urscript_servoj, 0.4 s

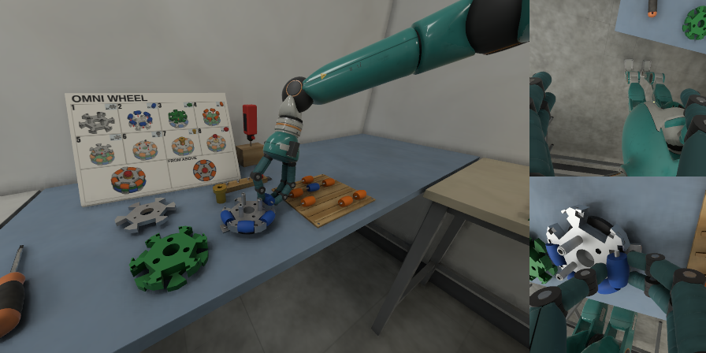R joints 65 76 -73 92 -67 62 -57, 443 -293 49, -6 41 -91, -22 -89 -39, 17, tips 0 -18 145, 12 16 146, -12 17 146. L joints 128 79 -78 102 -54 109 -33, 361 239 452, 0 0 -100, 0 -100 0, 126, tips 0 75 145, 12 -74 147, -12 -74 147. Torso joints 482. Base. Head -40 26. Camera 179 -59 269, 69 -58 -43, -64 -77 0
servoj([1.1366, 1.3181, -1.2787, 1.6069, -1.1665, 1.0844, -1.0010]) # right
rq_move(220) # right
set_thumb([0.000, -0.018, 0.145]) # right
set_index([0.012, 0.016, 0.146]) # right
set_middle([-0.012, 0.017, 0.146]) # right
servoj([2.2311, 1.3749, -1.3663, 1.7799, -0.9384, 1.9023, -0.5785]) # left
rq_move(0) # left
set_thumb([0.000, 0.075, 0.145]) # left
set_index([0.012, -0.074, 0.147]) # left
set_middle([-0.012, -0.074, 0.147]) # left
set_torso([0.482])
set_base([0.000, 0.000, 0.0000])
set_head([-0.6987, 0.4479])

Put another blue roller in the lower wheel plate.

servoj([1.1224, 1.3276, -1.2807, 1.6358, -1.2018, 1.0362, -0.9924]) # right
rq_move(250) # right
set_thumb([0.000, -0.008, 0.142]) # right
set_index([0.012, 0.009, 0.144]) # right
set_middle([-0.012, 0.009, 0.144]) # right
